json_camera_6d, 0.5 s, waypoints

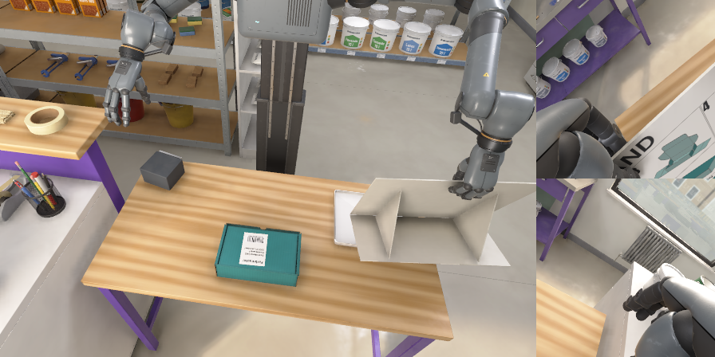R -378 -194 913, -5 71 70, -33 65 -69, 96, tips 17 -13 122, 29 105 124, 6 107 125, -18 107 121. L 477 20 816, 3 37 93, 15 -92 36, 0, tips 17 -39 123, 24 -53 124, 6 -51 125, -13 -50 121. Base. Camera 1752, 3 -68 -73
{"right": {"position": [-0.378, -0.194, 0.913], "rotation": [0.941, 0.271, -0.204, -0.335, 0.647, -0.686], "gripper": 0.096, "thumb": [0.017, -0.013, 0.122], "index": [0.029, 0.105, 0.124], "middle": [0.006, 0.107, 0.125], "ring": [-0.018, 0.107, 0.121]}, "left": {"position": [0.477, 0.020, 0.816], "rotation": [-0.988, -0.132, 0.080, 0.152, -0.921, 0.359], "gripper": 0.000, "thumb": [0.017, -0.039, 0.123], "index": [0.024, -0.053, 0.124], "middle": [0.006, -0.051, 0.125], "ring": [-0.013, -0.050, 0.121]}, "base": [0.000, 0.000, 0.000]}

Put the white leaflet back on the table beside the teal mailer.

{"right": {"position": [-0.379, -0.191, 0.912], "rotation": [0.941, 0.271, -0.204, -0.335, 0.647, -0.685], "gripper": 0.096, "thumb": [0.017, -0.013, 0.122], "index": [0.029, 0.106, 0.124], "middle": [0.006, 0.107, 0.124], "ring": [-0.018, 0.107, 0.121]}, "left": {"position": [0.476, 0.023, 0.814], "rotation": [-0.988, -0.132, 0.081, 0.152, -0.922, 0.356], "gripper": 0.000, "thumb": [0.021, -0.069, 0.108], "index": [0.023, -0.036, 0.116], "middle": [0.006, -0.040, 0.119], "ring": [-0.013, -0.048, 0.120]}, "base": [-0.054, 0.000, 0.000]}
